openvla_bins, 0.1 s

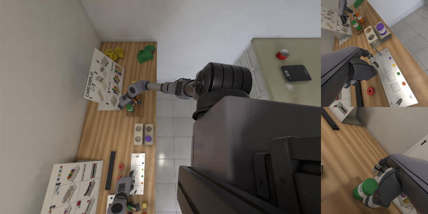R -250 -3 932, 0 34 94, -94 33 -12, 65, tips 15 8 124, 24 88 125, 5 88 125, -11 40 66, -27 37 59. L -172 450 708, 3 53 85, 12 84 -52, 0, tips 33 -78 95, 26 -110 121, 5 -40 64, -11 -37 59, -27 -36 54. Base. Camera 1854, 0 -34 -94

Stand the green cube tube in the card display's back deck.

128 131 135 128 128 128 165 128 131 128 128 128 128 128 127 128 128 128 128 128 128 128 128 128 128 128 128 128 0 128 128 128 128 128 128 128 128 128 128 128 128 128 128 128 128 128 128
